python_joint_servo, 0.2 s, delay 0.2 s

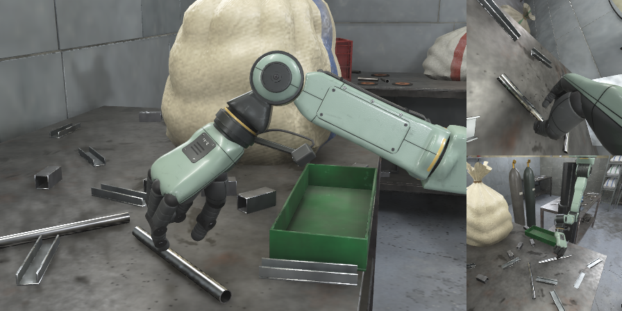R joints 42 12 102 13 -75 -53, 541 -358 49, 2 -38 -92, 100 9 -2, 22, tips 19 27 149, 20 84 150, 8 52 90, -13 48 80. Torso joints 786. Camera 839 339 373, -47 -84 -26, -87 49 -1
arm.servo_j([0.727, 0.217, 1.787, 0.230, -1.315, -0.933])
arm.gripper.move(0.022)
arm.move_thumb(0.019, 0.027, 0.149)
arm.move_index(0.020, 0.084, 0.150)
arm.move_middle(0.008, 0.052, 0.090)
arm.move_ring(-0.013, 0.048, 0.080)
torso.move(0.786)

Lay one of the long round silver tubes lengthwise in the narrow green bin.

arm.servo_j([0.730, 0.209, 1.766, 0.234, -1.288, -0.943])
